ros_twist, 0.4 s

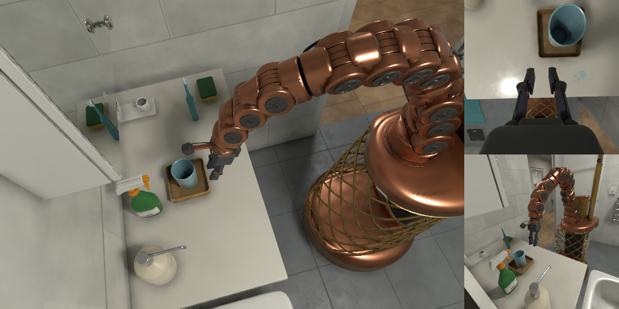R 681 -39 985, 34 0 -94, 0 -100 0, 26. Camera 666 369 1802, -5 -48 -88, -97 24 -7

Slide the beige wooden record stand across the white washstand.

twist: {linear: {x: 0.033, y: 0.013, z: -0.048}, angular: {x: -0.01, y: -0.01, z: 0.00}}
gripper: {position: 0.026}
